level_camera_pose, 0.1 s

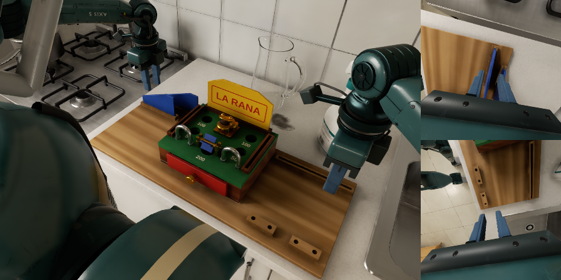R 217 396 321, 0 100 0, 55 0 83, 22. L -166 492 762, 0 100 0, 55 0 84, 31. Base. Camera 1515, 1 69 72, 100 -2 0
R554599330500600500555500583022 L458623440500600500555500584031 B500500500

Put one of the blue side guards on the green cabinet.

L458625440
